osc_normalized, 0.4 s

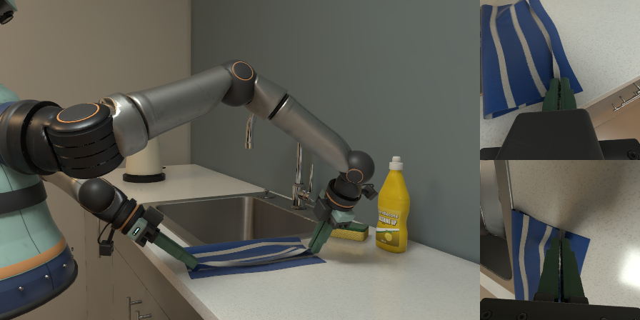R 435 -540 940, 38 36 -85, -64 -56 -52, 2. L 266 -312 935, 30 -74 -60, -93 -37 -1, 2. Camera -531 -649 1260, 95 28 -13, 29 -96 2

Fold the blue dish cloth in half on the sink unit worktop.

[-0.007, -0.007, -0.006, 0.000, 0.000, 0.000, 1.00, -0.010, -0.010, -0.007, 0.000, 0.000, 0.000, 0.99]
